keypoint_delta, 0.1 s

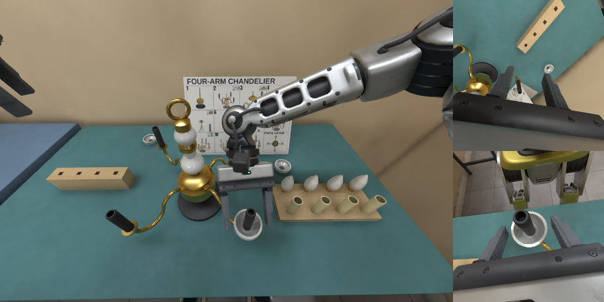R 45 332 116, 8 70 -71, -99 -1 -12, 76. L -353 123 247, -8 98 20, -48 -21 85, 50. Base. Head 0 46. Camera 477, 0 72 70, 100 0 0

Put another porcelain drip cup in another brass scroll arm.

R500478518500501500500501500 L501525522496491539502509465 B500500500 E501499
